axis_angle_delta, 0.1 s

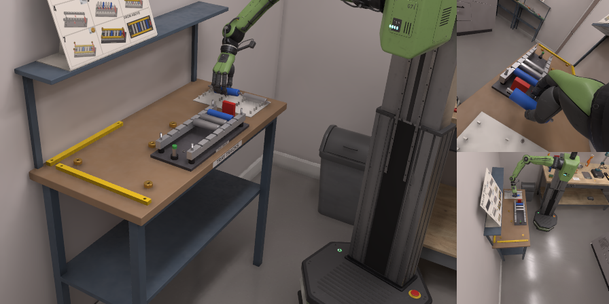R 267 -593 100, -2 10 -100, 95 32 1, 23, tips 16 27 124, 21 65 125, 4 65 125, -12 64 122. Base. Camera 1721 820 964, -63 -60 -49, -71 70 5

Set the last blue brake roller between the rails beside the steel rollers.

position: 4.7 0.6 2.2; rotation: -0.97 0.22 -0.01 0.9; gripper: 0.7; thumb: 0.0 1.8 -0.5; index: -0.1 -0.9 -0.2; middle: 0.0 -0.4 -0.1; ring: 0.0 -0.3 -0.1
base: 0.0 0.0 0.0
